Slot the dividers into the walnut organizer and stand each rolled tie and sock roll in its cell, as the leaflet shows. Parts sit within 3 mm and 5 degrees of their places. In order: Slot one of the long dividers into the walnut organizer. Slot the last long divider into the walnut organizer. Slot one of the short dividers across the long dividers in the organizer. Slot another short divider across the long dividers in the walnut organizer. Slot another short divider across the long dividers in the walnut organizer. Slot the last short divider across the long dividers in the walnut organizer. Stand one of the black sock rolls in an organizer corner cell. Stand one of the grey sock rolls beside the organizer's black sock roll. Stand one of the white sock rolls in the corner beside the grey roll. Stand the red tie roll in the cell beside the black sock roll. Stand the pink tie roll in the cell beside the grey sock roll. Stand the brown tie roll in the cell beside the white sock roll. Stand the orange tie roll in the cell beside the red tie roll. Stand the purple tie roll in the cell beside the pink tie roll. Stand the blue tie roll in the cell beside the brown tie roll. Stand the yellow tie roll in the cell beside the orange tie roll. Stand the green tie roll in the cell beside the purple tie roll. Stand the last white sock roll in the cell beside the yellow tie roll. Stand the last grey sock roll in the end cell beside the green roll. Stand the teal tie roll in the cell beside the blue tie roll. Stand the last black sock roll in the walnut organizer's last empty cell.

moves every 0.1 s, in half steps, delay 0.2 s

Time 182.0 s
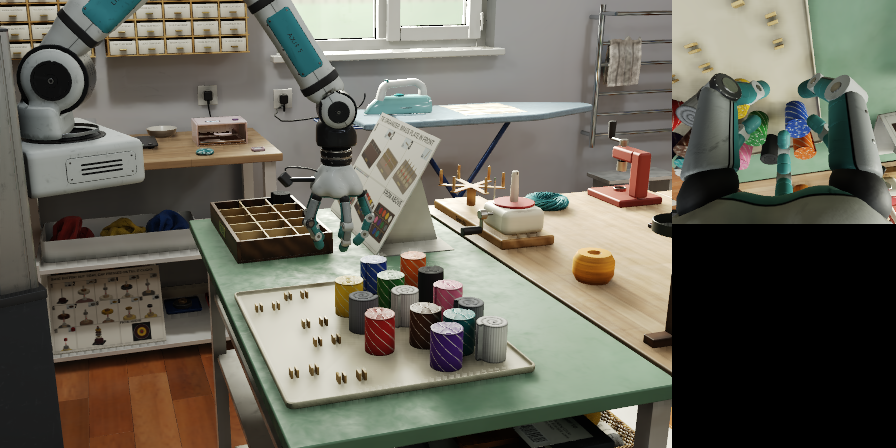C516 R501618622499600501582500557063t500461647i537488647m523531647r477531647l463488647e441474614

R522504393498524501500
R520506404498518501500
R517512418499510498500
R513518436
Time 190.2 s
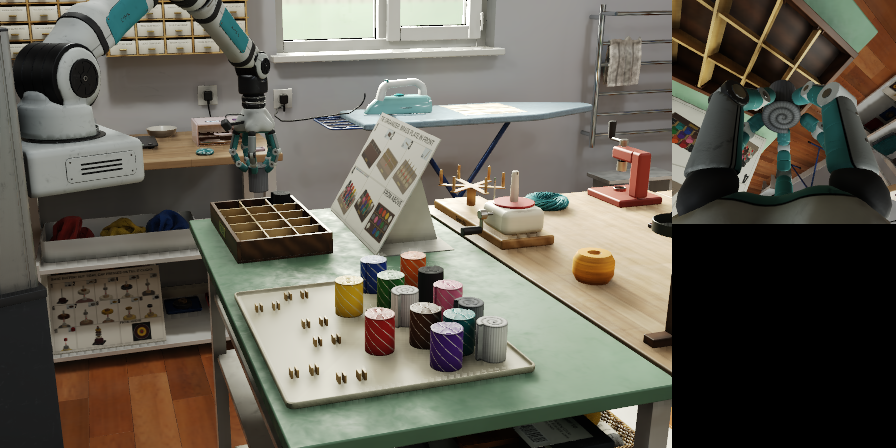C516 R449610756500600499504501600045t500470647i527491646m517524647r481525647l470490647e412493677

R496542508
R498536501
R500532497
R500524497
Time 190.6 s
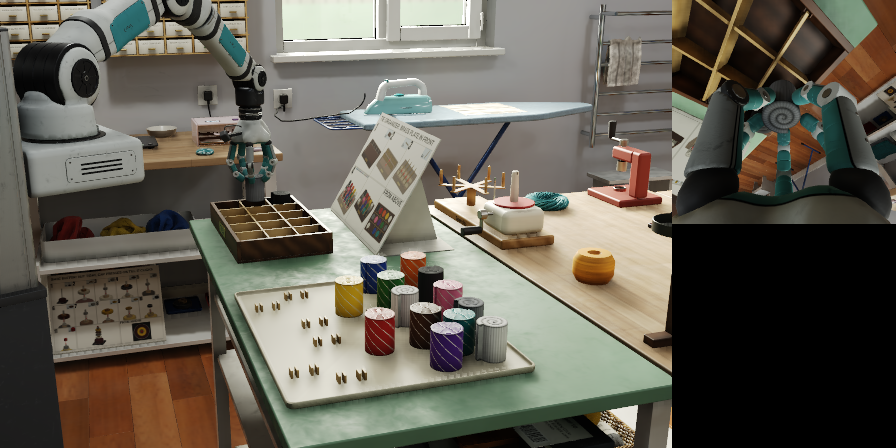C516 R447619762500600500500500600045t500470647i527491646m517524647r481525647l470490647e412503682

R499512496
hold
hold
R500498497
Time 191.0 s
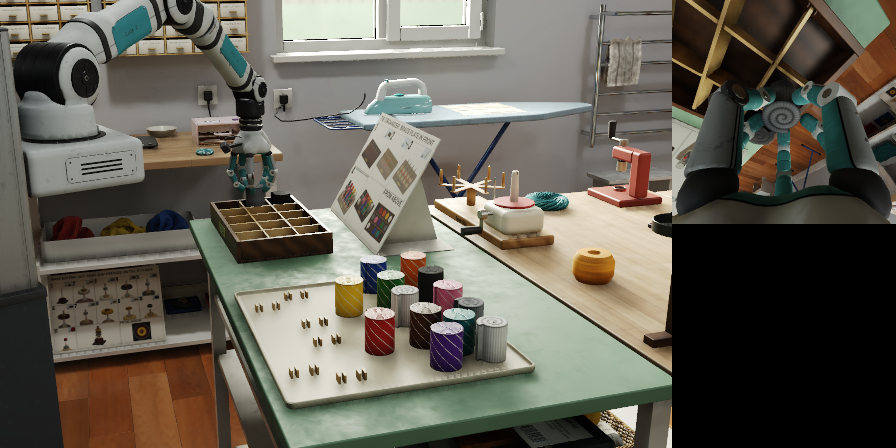C516 R447625762500600500500500600045t500470647i527491646m517524647r481525647l470490647e412506684

hold
R500500497
R500502497
R500506497
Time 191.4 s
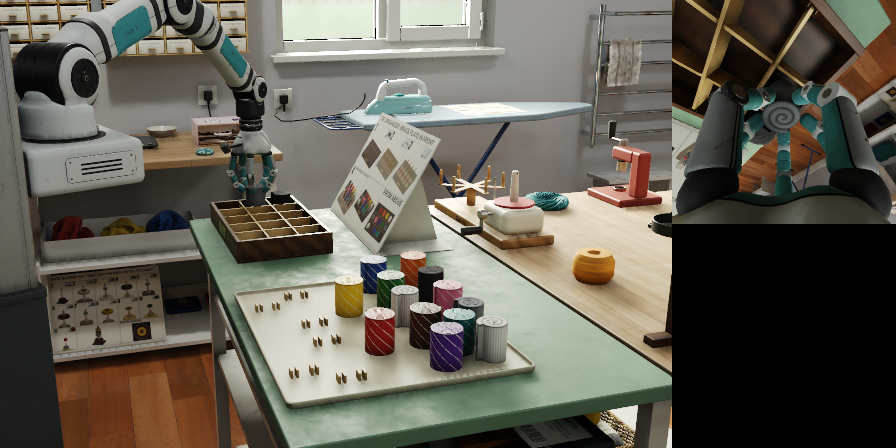C516 R447625762500600500500500600045t500470647i527491646m517524647r481525647l470490647e412506684

R500508497
R500508497
R500508497t499513495i487504494m491487494l518507492
R499506498
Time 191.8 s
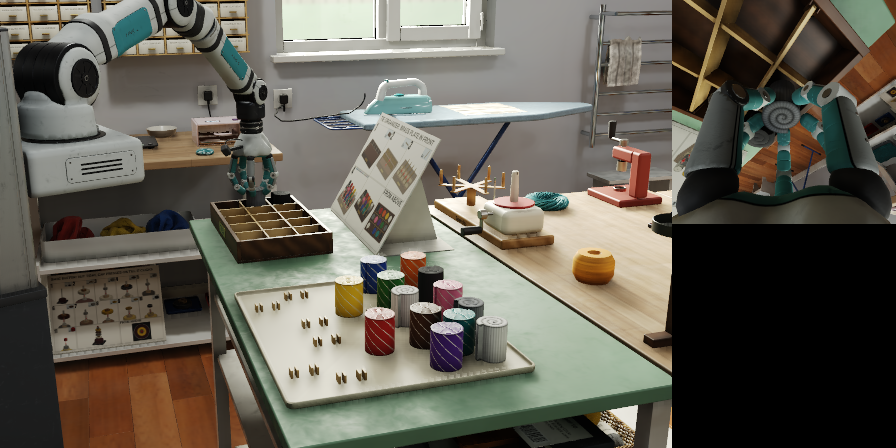C516 R447627762500600500500500600045t500470647i527491646m517524647r481525647l470490647e413507684

R499506498
R499506498
R500506497
R500506497
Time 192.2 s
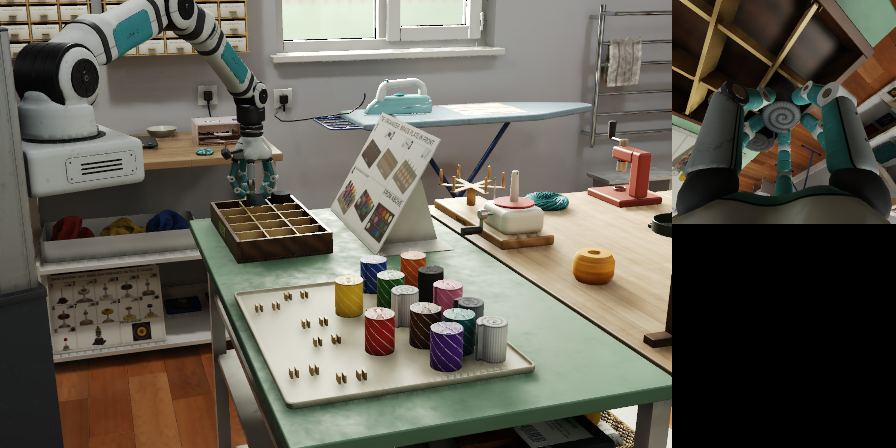C516 R447629763500600500500500600045t500470647i527491646m518524647r482526647l470490647e413509684

R499506496
R499504496
R499502496
R500502497
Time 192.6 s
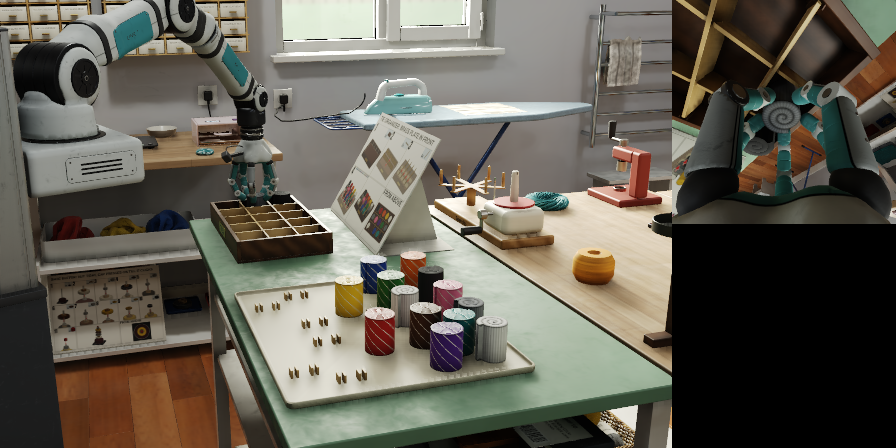C516 R447631762500600500500500600045t500470647i527491646m518524647r482526647l470490647e413510685

R500498497
hold
Rt499513494l518505492
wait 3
Rt499512495i488504495m490488494r509485493
Rt500506498i494502498m495494498r504493497l509502497
R498498497t500499500i499500500m500499500r500500501l500500501
Ri501500500m501500500r500501500l499500500
Rm501500500
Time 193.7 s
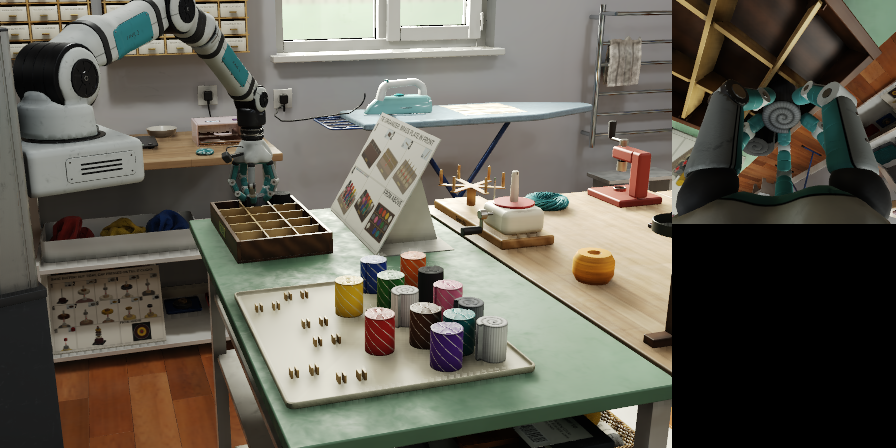C516 R447631762500600500500500600046t500470647i528491646m518525647r481526647l469490647e413510685

Rt500500499i501500499m500501499r500500499l500500499
Rt500499499i501499499m501501499r499501499l499499499
Rt500495500i504498500m503504500r497503500l496498500
Ri504499500r497503500l496498500
Rt500497500m502503500r499502500l498499500
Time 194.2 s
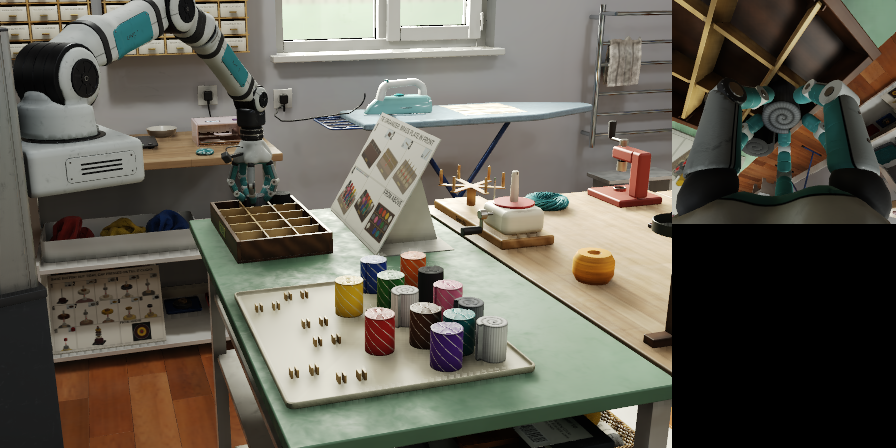C516 R447631762500600500500500600050t500468646i530490646m519526647r480528647l467490647e413510685

Rm500501500r500499500l501500500
Rt500501500
Ri501500501m500499500
hold
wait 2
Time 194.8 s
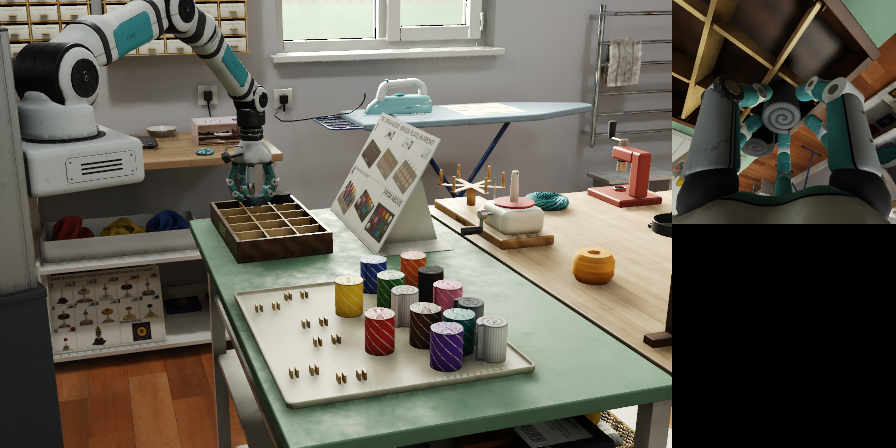C516 R447631762500600500500500600056t500465647i534489647m521529647r479529647l466489647e413510685

hold
R500496497
R502496496
hold
R499498496
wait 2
R500478497
R503458493
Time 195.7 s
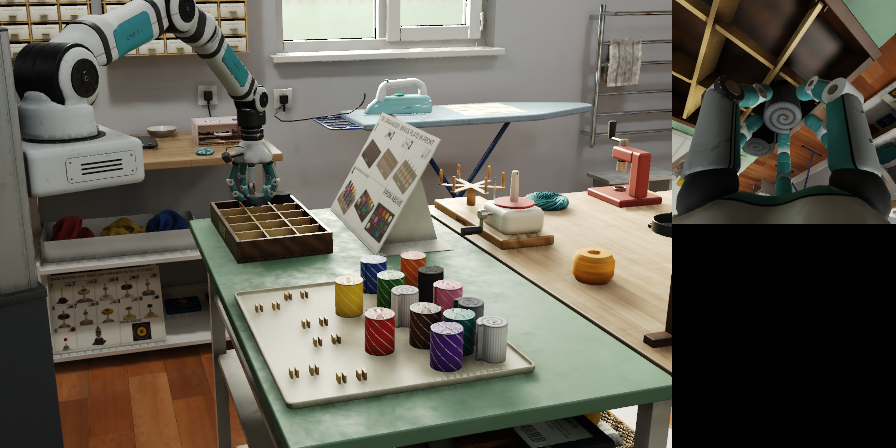C516 R447631762500600500500500600056t500465647i534489647m521529647r479529647l466489647e413510685

R511444475
R520444453t500498500i501499500m500501500r500501500
R535456428500506500500t500496500i503498500m502503500r498503500l497499500
R542474408498514501500
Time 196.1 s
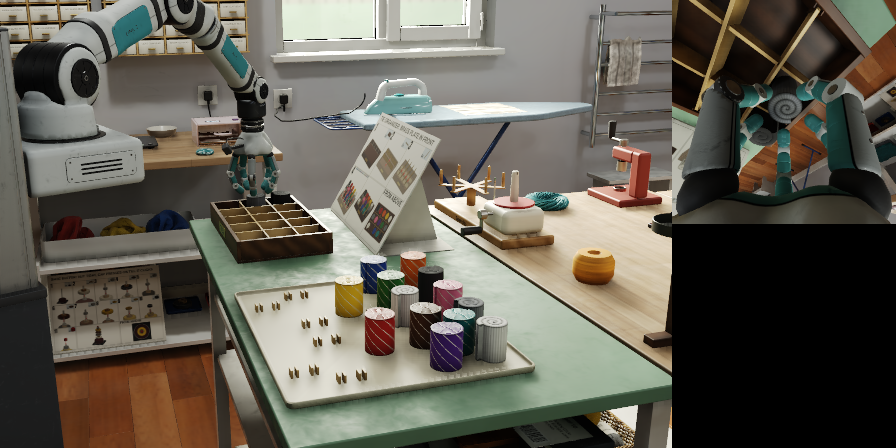C516 R448624760500600500500500600055t500465647i534489647m521529647r479529647l466489647e413504682

R547486397498518501500i502499500
R548492396500520500500
R548494396500520500500
R546494396500520500500
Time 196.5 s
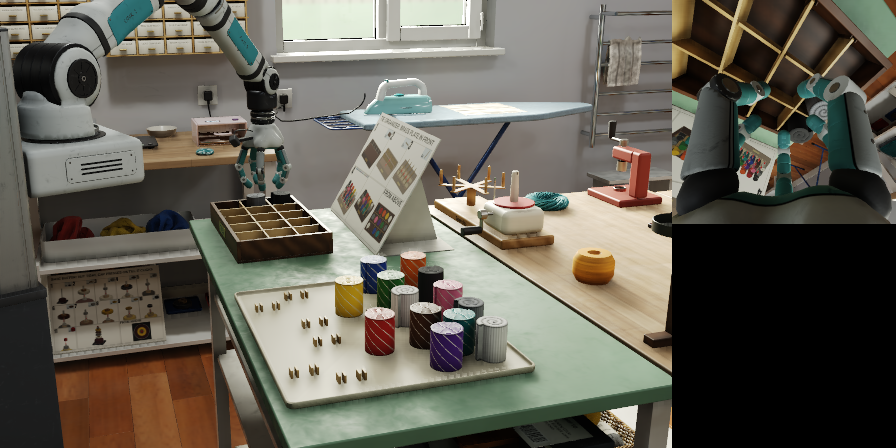C516 R457618742500600500509500600062t500461647i537488647m523531647r477532647l463488647e417491673

R546496396497520500500
R547498394497520500500
R548496396500520500500
R548496396500520500500
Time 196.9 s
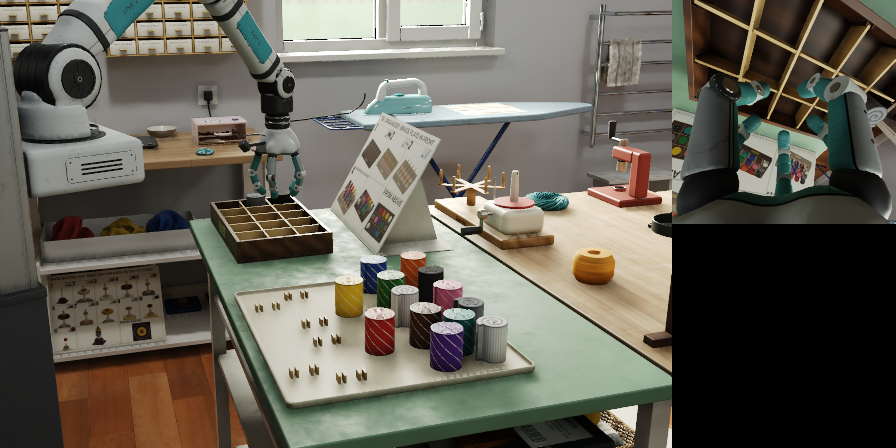C516 R468617720500600500524500597063t500461647i537488647m523532647r477532647l463488647e423483662

R547496394499522498500
R547498394497522500500
R546498396498520501500
R547498397500520500500
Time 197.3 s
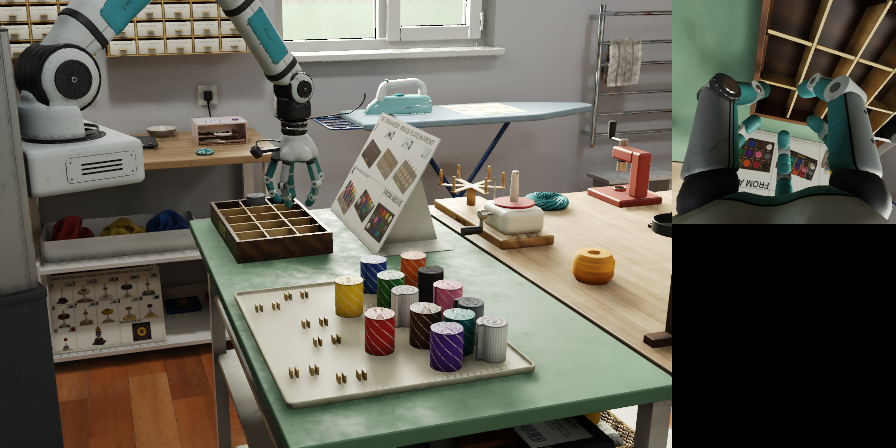C516 R479617698500600501539499592063t500461647i537488647m523532647r477532647l463488647e428478652

R548498396499520498500
R547500394499520498500
R547500394500520500500
R547500394500520500500
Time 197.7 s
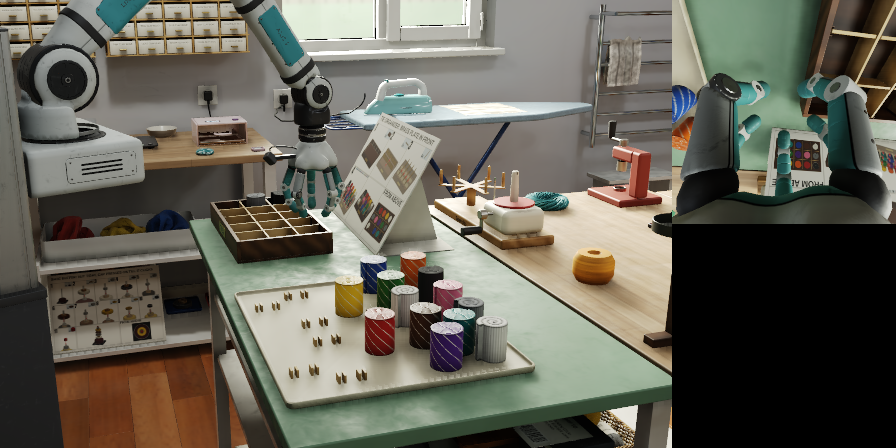C516 R489617676500600500552500585063t500461647i537488647m523532647r477532647l463488647e434476641

R547500394497520500500
R546500396497520500500
R545500398500520500500
R547502397500520500500
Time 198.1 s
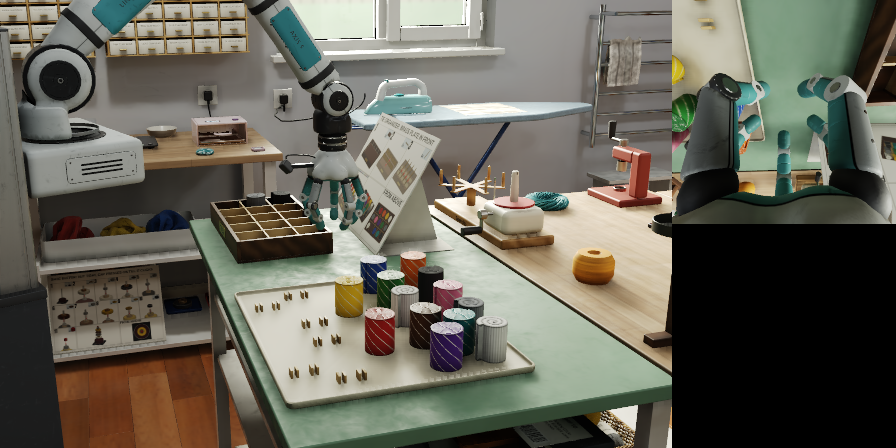C516 R500617653499600500565500576063t500461647i537488647m523532647r477532647l463488647e439476630

R548502396499520498500
R547500397499520498500
R548502399499520498500
R548502399497522500500
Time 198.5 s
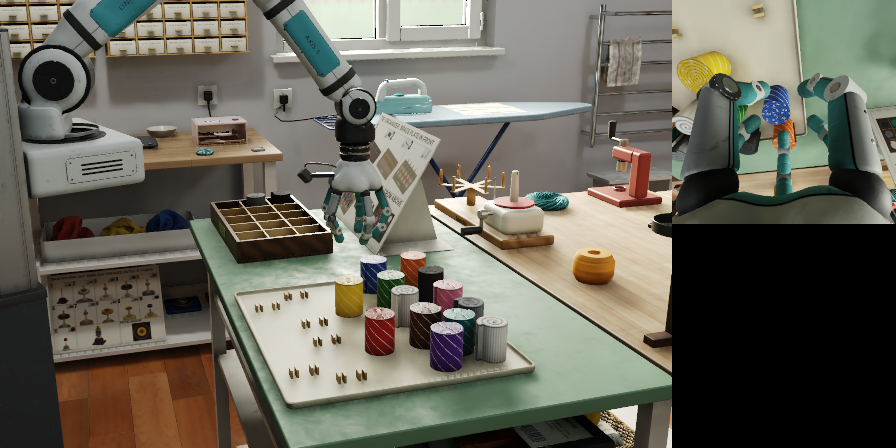C516 R511618631499600501576500566063t500461647i537488647m523532647r477532647l463488647e445479619

R546504400498522501500
R546504403500518500500
R540508412499512498500
R532514425499508498500
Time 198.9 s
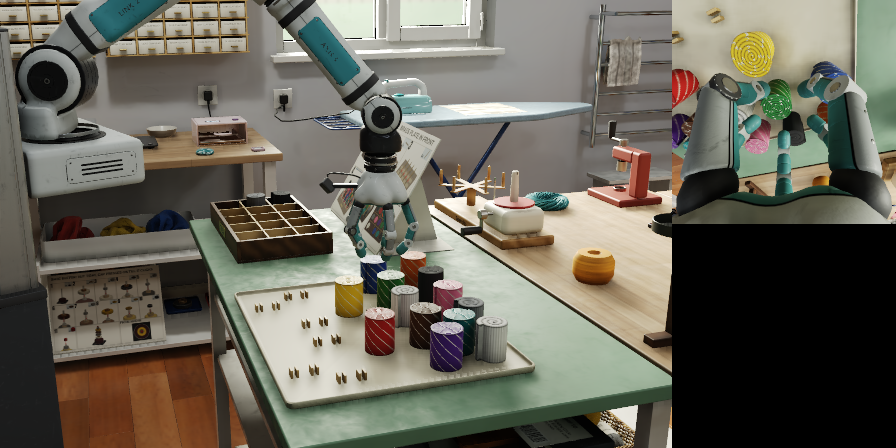C516 R522618610499600500585501553063t500461647i537488647m523532647r477532647l463488647e450484608

R525518442
R517520458
R508512477
hold
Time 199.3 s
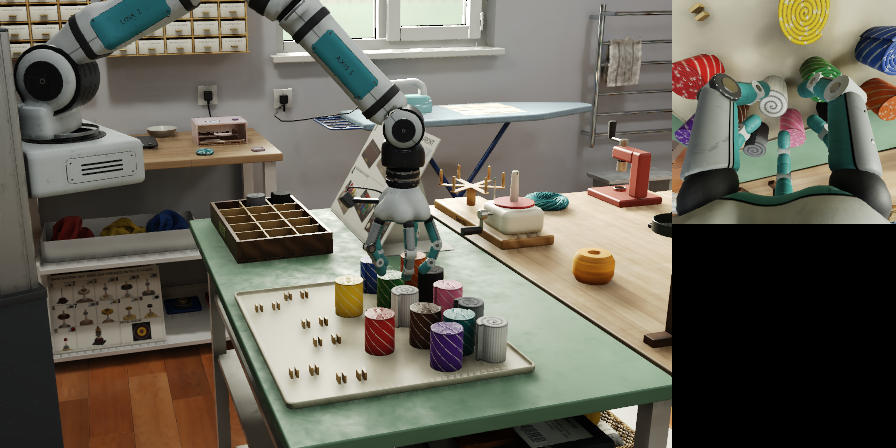C516 R530622593499600501588500547063t500461647i537488647m523532647r477532647l463488647e454491600

hold
hold
hold
hold
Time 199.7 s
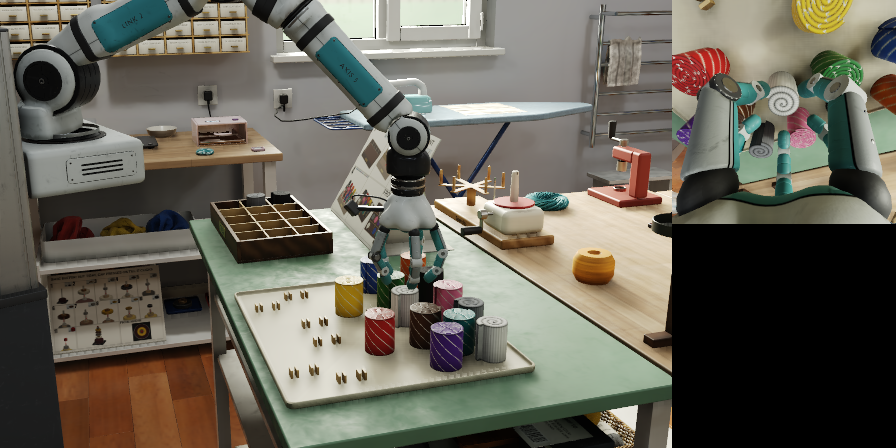C516 R531624590499600500588500547063t500461647i537488647m523532647r477532647l463488647e456493599

R497498502
hold
R497498502
hold
hold
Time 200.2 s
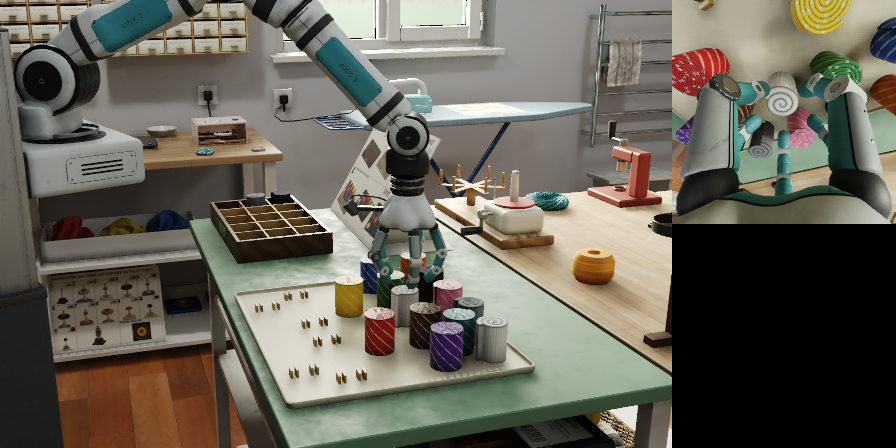C516 R531624590500600500588500547063t500461647i537488647m523532647r477532647l463488647e455493599

hold
R499506498
R500514497
R499520496
R498520497
R497518500
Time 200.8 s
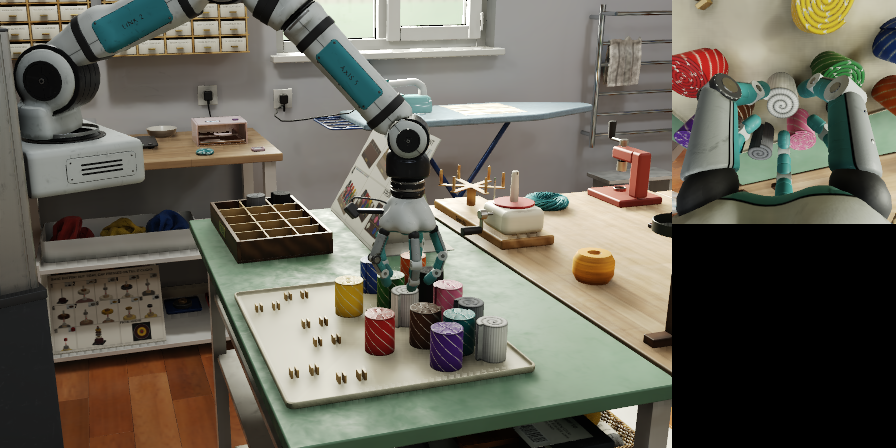C516 R531625590500600500588500547063t500461647i537488647m523532647r477532647l463488647e456495599

R497514500
R497512500
R497510500
R497506500
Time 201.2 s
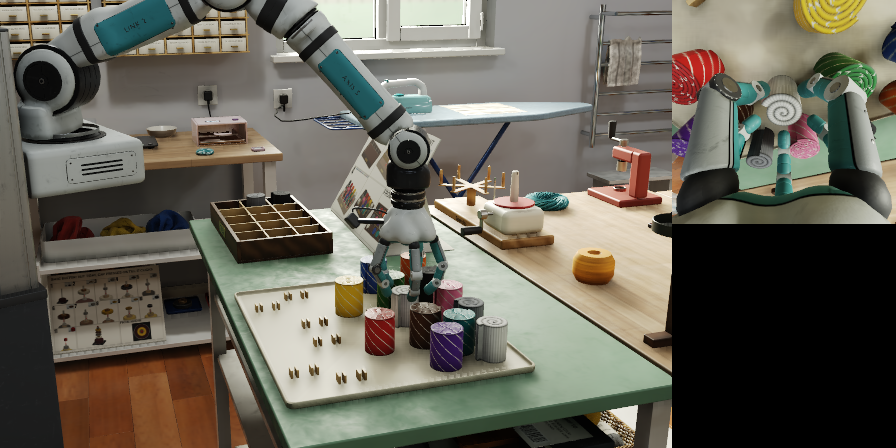C516 R531630590499600500588500547063t500461647i537488647m523532647r477532647l463488647e458497598

hold
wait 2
Rt500504500i496502500m497496500r503496500l505502500
Rt500507500i493503500m495494500r505493500l508503500
Rt500510500i490504500m494491500r507491500l510504500
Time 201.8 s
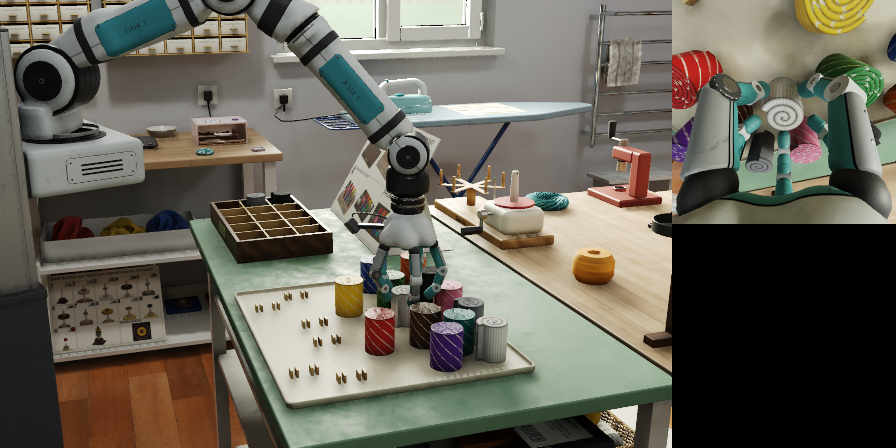C516 R531632590500600500588500547063t500461647i537488647m523532647r477532647l463488647e458498598

Rt500511500i489503500l506502500
Rt500501500i494502499m496495499r501498499l502501499
Rt500504498i494502497m496494497r505493497l508502497
Rt500508496i489503494m493490494r508488494l514504494
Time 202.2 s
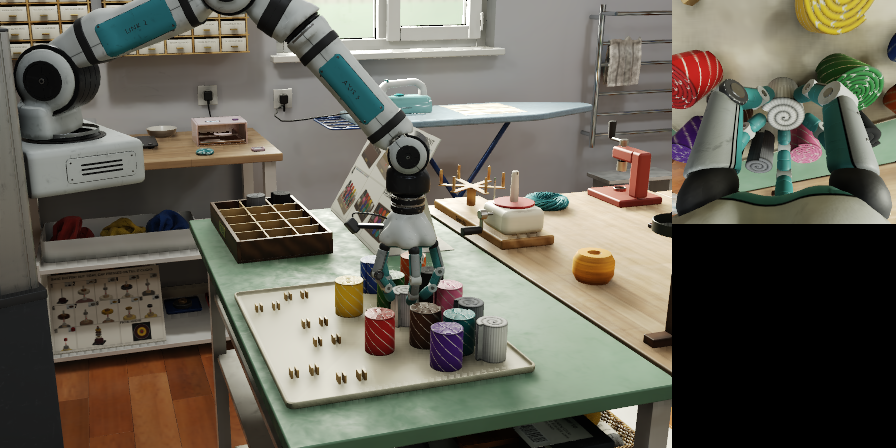C516 R531631589500600500588500547047t500469648i530491648m519525648r481526648l469490648e458498598

Rt500512495i485505493m491487493r511485492l518506492
Rt500512495i485505493m490487493l518506492
Ri485505493
hold
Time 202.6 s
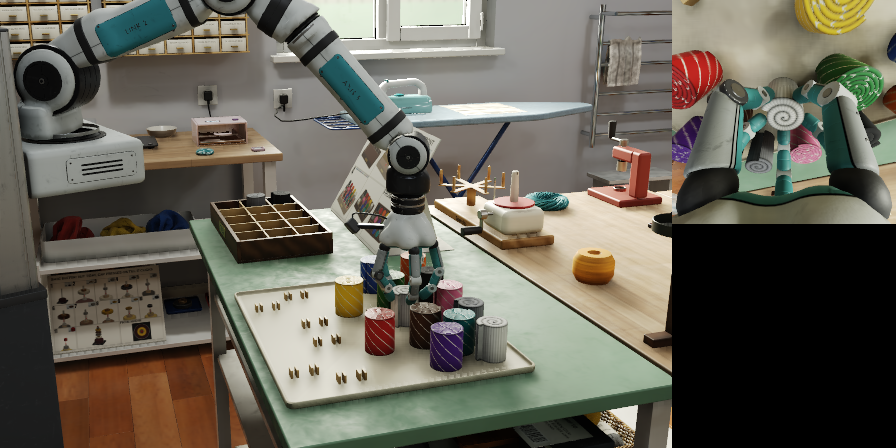C516 R531632590500600500588500547045t500469647i529491647m518524647r482525647l470491647e458498598

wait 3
R497476500
R497450500
R497428502
R493420510
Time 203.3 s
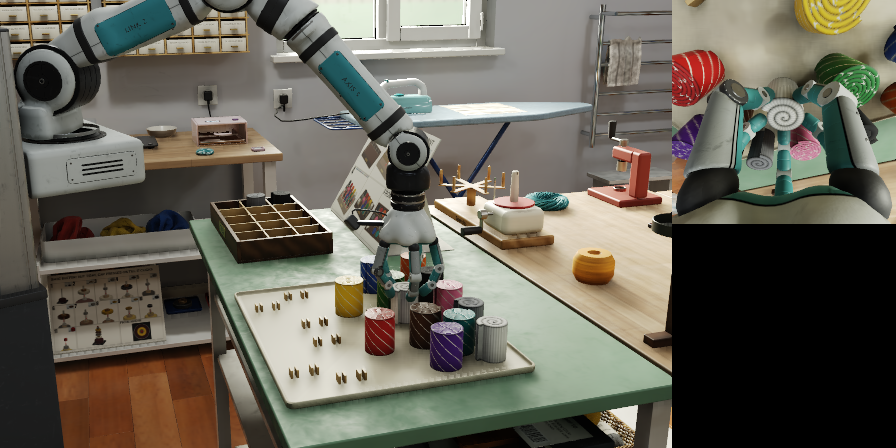C516 R531628589500600500588500547045t500469647i529491647m518524647r482525647l470491647e458497598

R479422535500494500500
R463434561500488500500
R450460581500484500500
R446482589500484500500
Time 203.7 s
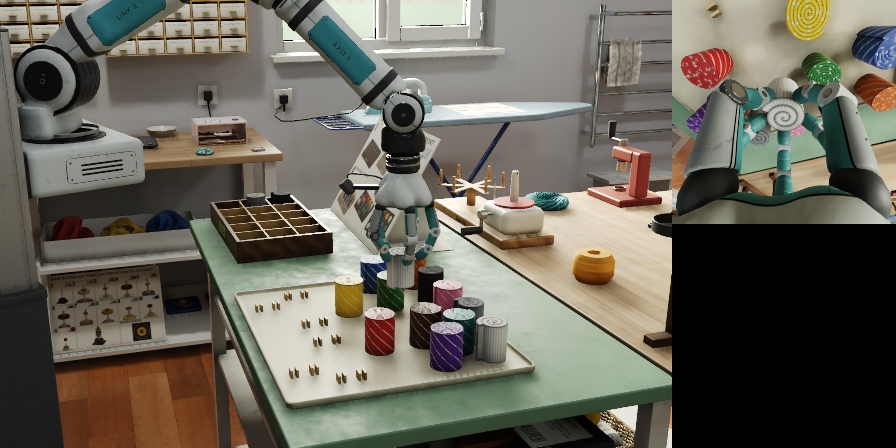C516 R529613594500600500587500550045t500469647i529491647m518524647r482525647l470491647e451486600

R445492591501482502500
R443494593501482502500
R443496593500482500500
R442498594500484500500l518504492
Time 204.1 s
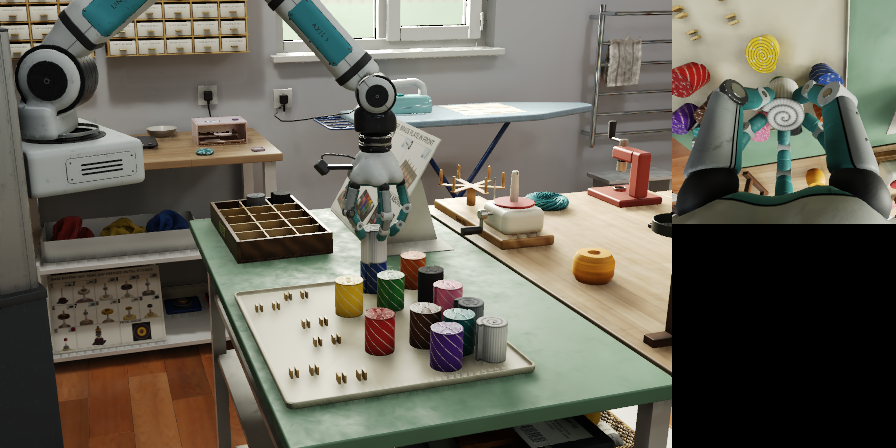C516 R517609614500600500580500560045t500469647i529491647m518524647r482525647l470491647e444477609

R442498594501484502500
R445498594501482502500
R445498591501482502500
R442498591502482499500
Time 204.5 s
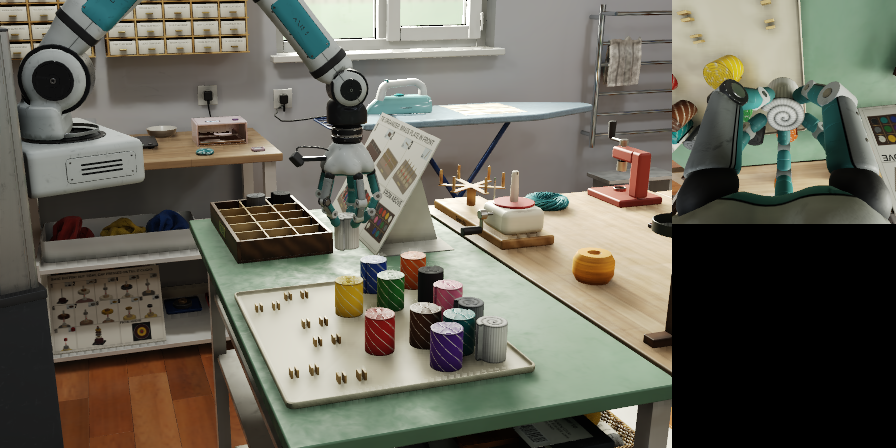C516 R505609634500600500572500570045t500469647i529491647m518524647r482525647l470490647e438472619

R442498591502482499500
R443496593501482502500
R445496594501484502500
R445496594501484502500
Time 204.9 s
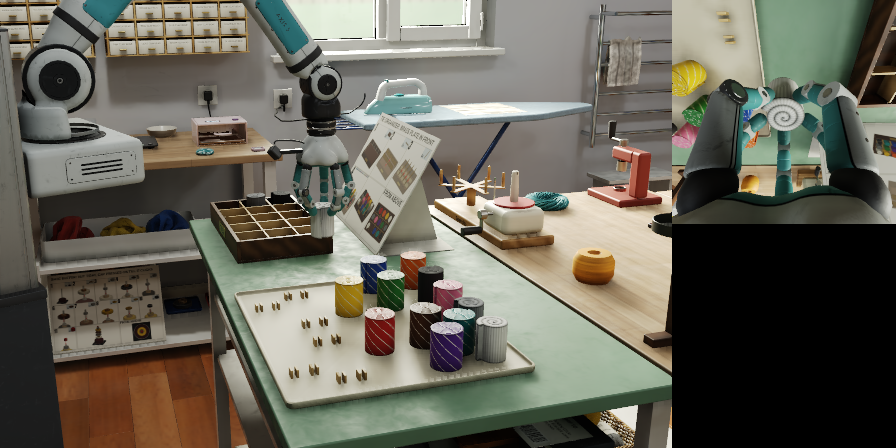C516 R492609654500600500561500579045t500469647i529491647m518524647r482525647l470490647e431469628

R443496593503482500500
R445498591502482499500
R445500591500482500500
R445500591501484502500
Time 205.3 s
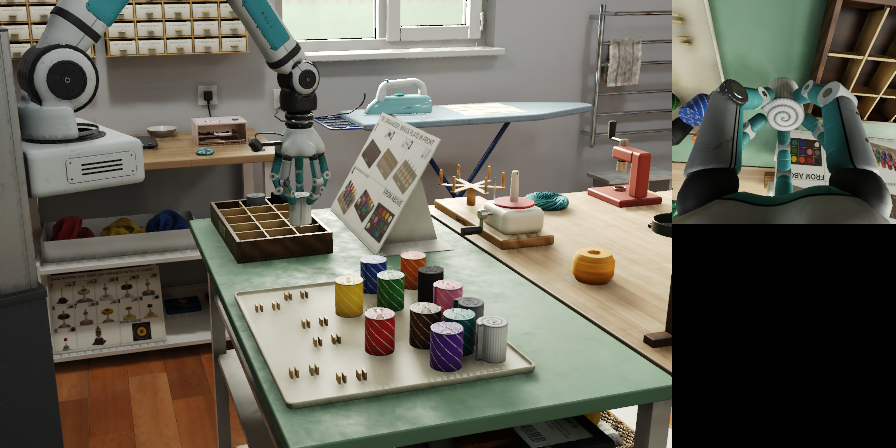C516 R480608675500600500551500586045t500469647i529491647m518524647r482525647l470490647e426468637

R447498590503484500500t500512495m490488494r509485493
R447498590503482500500
R445498591501482502500
R444498590501482502500
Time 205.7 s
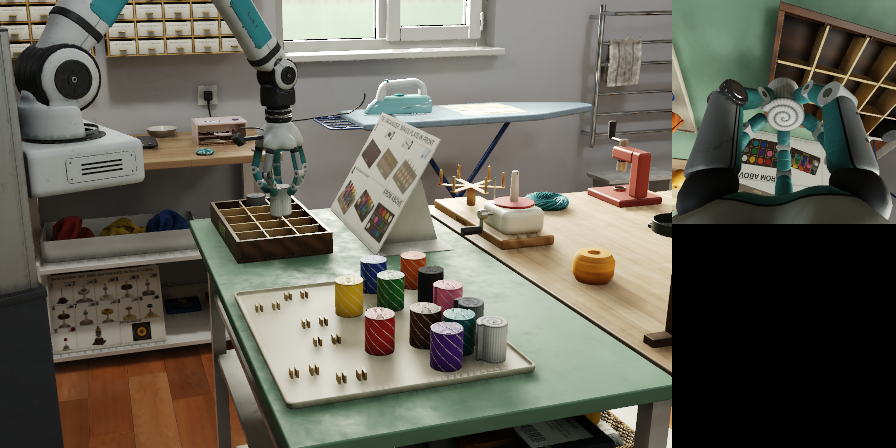C516 R468608695500600500539500592045t500469647i528491647m517524647r482524647l470490647e420469646

R445498591501482502500
R445498591500484500500
R445498591502484499500
R445498591503482500500
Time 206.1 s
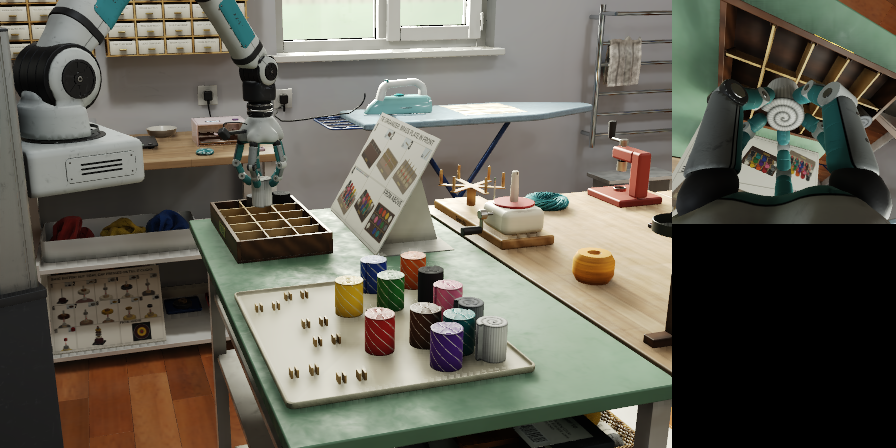C516 R456609716500600499526501596045t500470647i528491647m517524647r482524647l470490647e415472656

R445498591501482502500
R446498589501482502500l517506493
R446500586503484500500
R449502583503484500500
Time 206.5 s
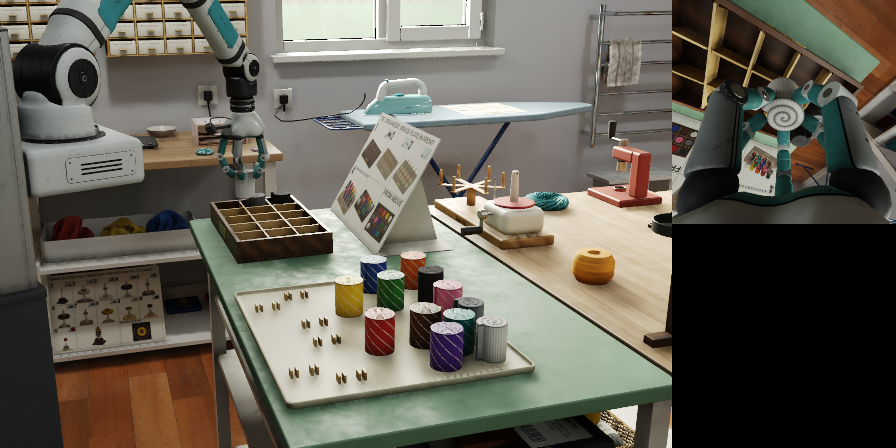C516 R443609736500600499514501599045t500470647i528491647m517524647r482524647l470490647e410478666

R454512573502484499500
R463524559500488500500
R477536536501494502500
R488542518
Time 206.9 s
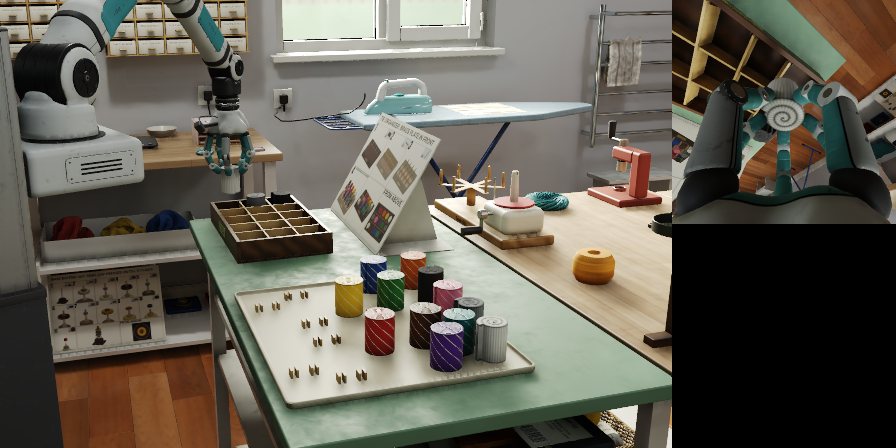C516 R433611753500600499502501600045t500470647i528491647m517524647r481524647l470490647e405486675

R495540504
R497536500
R499530498
R498526497i485503494m491488494r510486493
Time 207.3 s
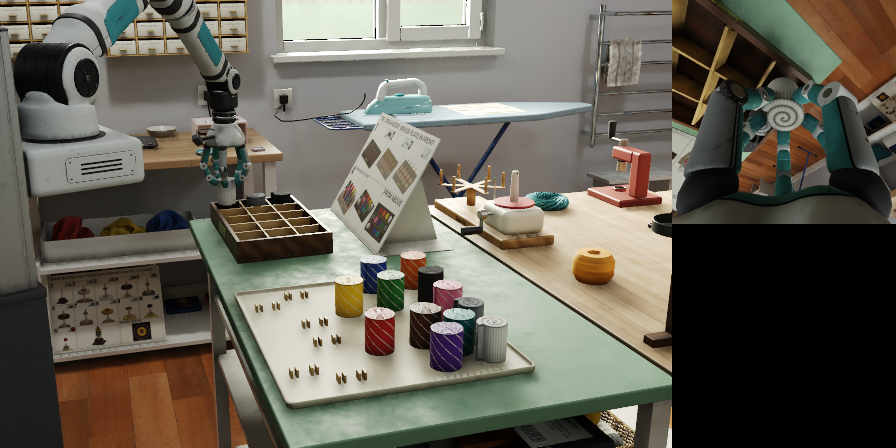C516 R430620758499600500500500600045t500470647i528491647m517524647r481524647l470490647e404494681

R500512497
R500502497
hold
hold
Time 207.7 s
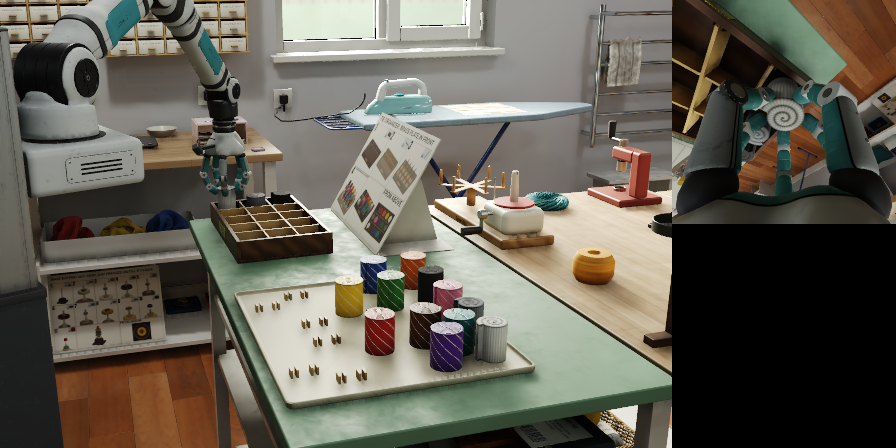C516 R430625758499600500500500600045t500470647i528491647m518524647r482525647l470490647e405497682

hold
hold
R501498494
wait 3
R499498496
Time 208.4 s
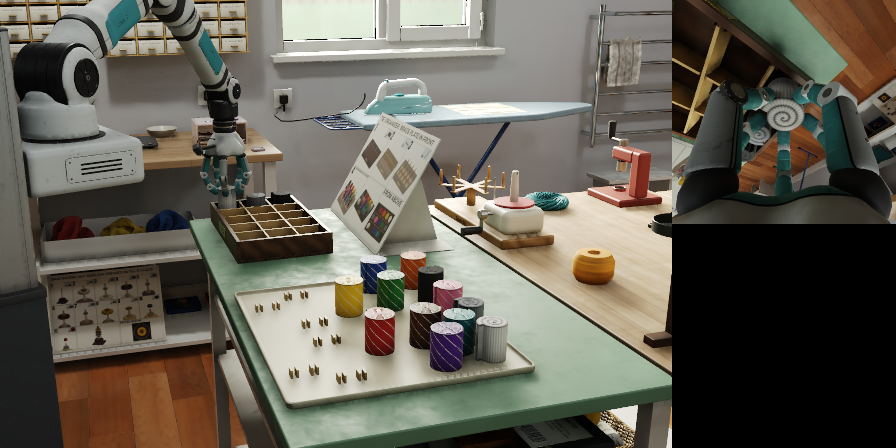C516 R430625757499600500500500600045t500470647i528491647m518524647r482525647l470491647e405497682

R501504494
R502508496
R500508497t499512494i486504494l518505492
R500506497
R500508497
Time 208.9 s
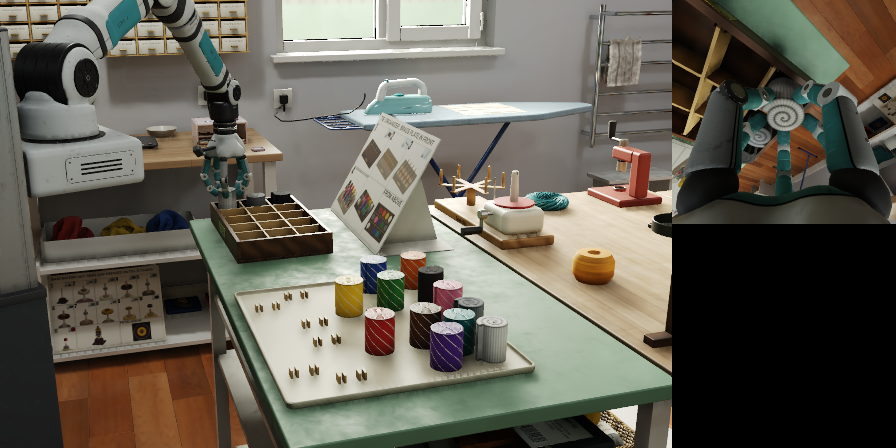C516 R431626757499600500500500600045t500470647i528491647m518524647r482525647l470491647e405498683

R500508497
R499508496
R499508496
R499506498
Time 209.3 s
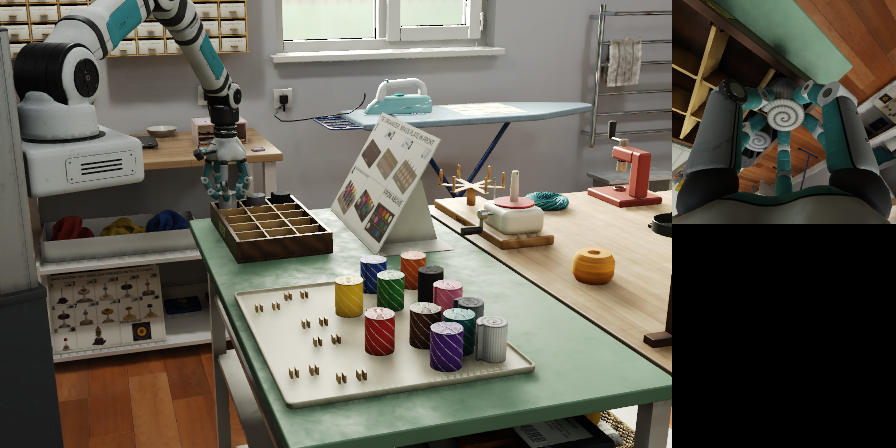C516 R431628757499600500500500600045t500470646i528491647m518524647r482525647l470490647e405499683

R499504498
R499504498
R500504497
R500502497
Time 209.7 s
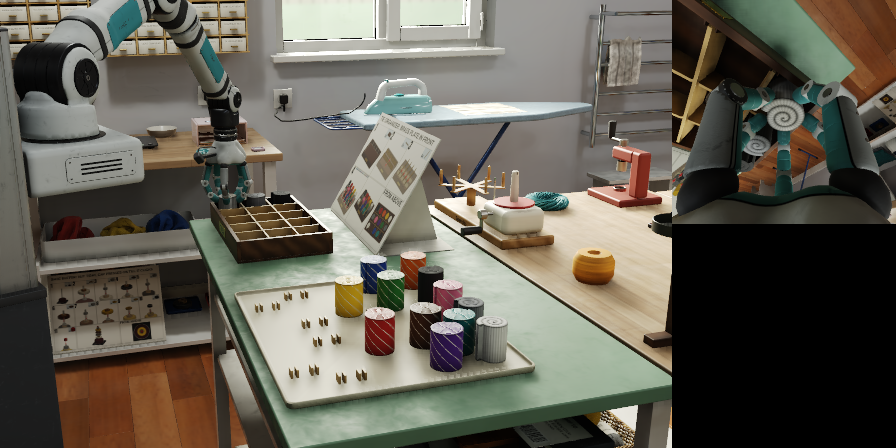C516 R431630757499600500500500600045t500470646i528491647m518524647r482525647l470490647e406501684

R499500496
hold
hold
hold
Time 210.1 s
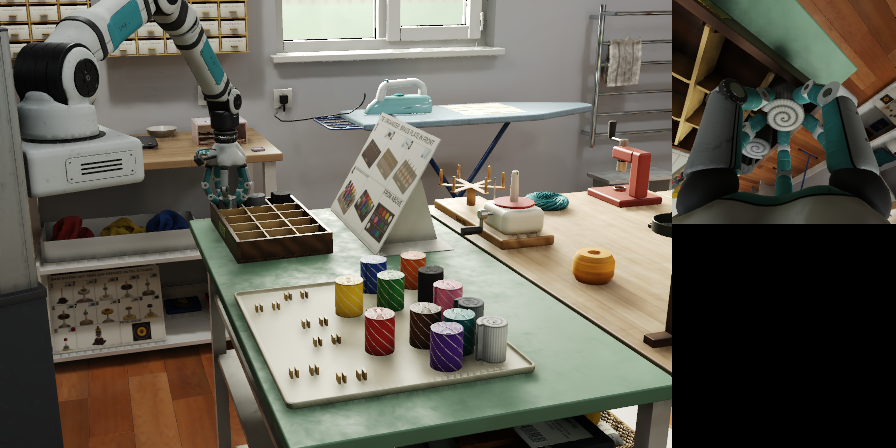C516 R431632757499600500500500600045t500470646i528491647m518524647r482525647l470490647e406501684

Rt500506498i493502498m495494498r505492497l509502497
Rt500501500i499500500m500499500r500499500l501500500
Rt500499500i501500500m500501500r500501500l499500500
R499500498m500501500r500501500
Rt500499499i501500499m500501499r500500499l500500499
Rm501501500r499501500l499500500
Rt500497500i503499500m502502500r498502500l497499500
R500498497r498503500
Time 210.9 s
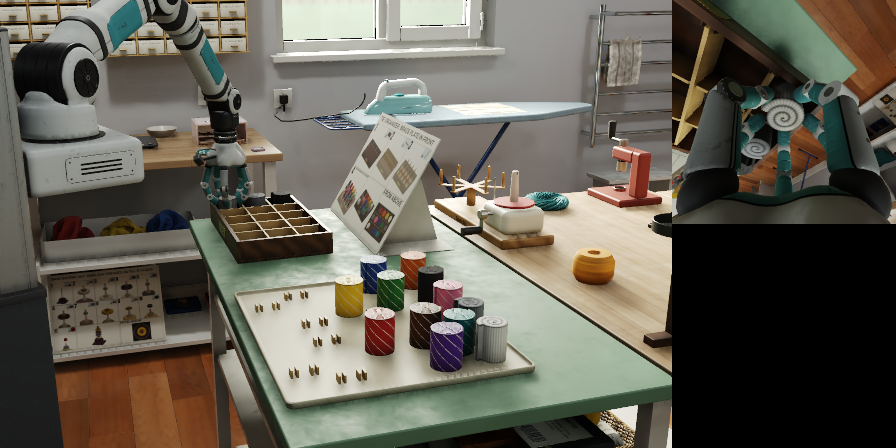C516 R430632757499600500500500600049t500467646i530490647m519526647r481526647l468490647e406501684

Rr499502500
Rt500500501i502499500m501501499
hold
Rl501500500
Rm500501500
Rt500499499r500500499l501500499
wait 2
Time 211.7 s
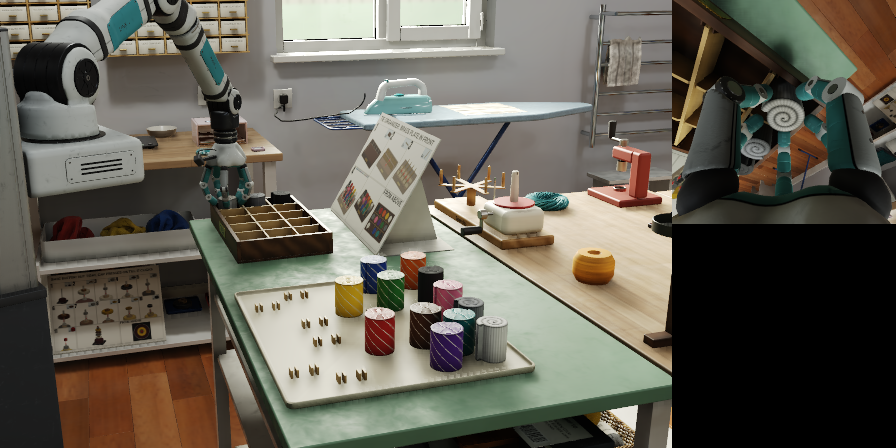C516 R431632757499600500500500600055t500465647i534489647m520529646r479529647l467489647e406501684

hold
R500478497
R501458494
R506442478
R514442458
R530452432500504500500
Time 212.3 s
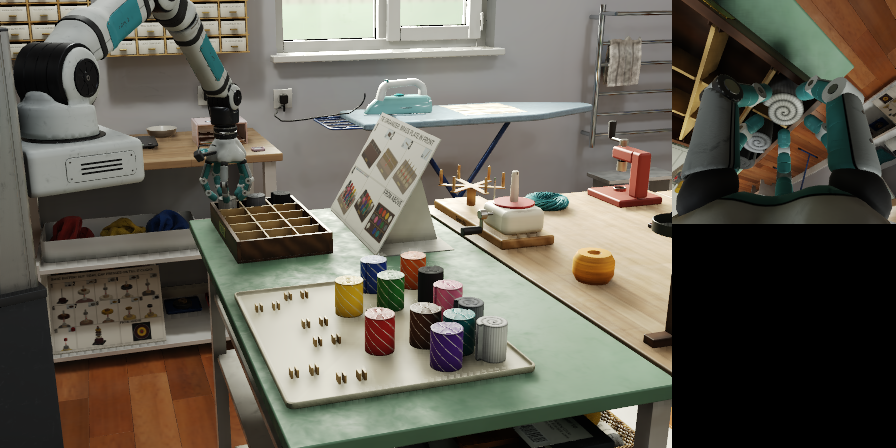C516 R431627757499600500500500600055t500464646i534489647m520529646r479529646l467489646e405498683

R539470410500510500500t500498500i502499500m502502500r498502500l497499500
R544484397500514500500t500497500i503499500m503503500r498503500l496499500
R544492394499516498500
R543496395497518500500
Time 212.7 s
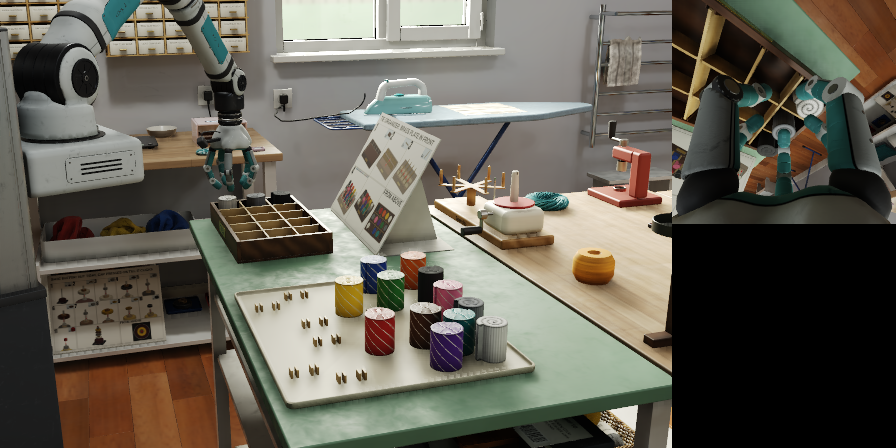C516 R437618743500600501504499600056t500464646i534489647m521529646r479529646l466489646e408486674

R544496397498520501500
R546496396500520500500
R544496394500518500500
R544496394499518498500
